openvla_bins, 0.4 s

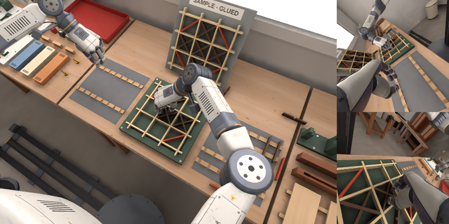R -11 -3 795, 1 45 89, -100 9 -3, 5, tips 15 32 124, 16 61 124, 6 43 74, -10 40 64, -21 39 58. L -284 -197 789, 6 45 89, -86 -43 27, 17, tips 15 -31 124, 24 -62 125, 6 -62 125, -10 -40 66, -21 -39 59. Camera 740, -5 -45 -89

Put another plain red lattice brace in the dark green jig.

136 130 103 128 125 122 14 128 128 128 128 128 129 128 128 128 128 128 129 128 128 129 128 128 128 128 128 128 44 128 128 128 128 128 128 128 128 128 128 128 128 128 128 128
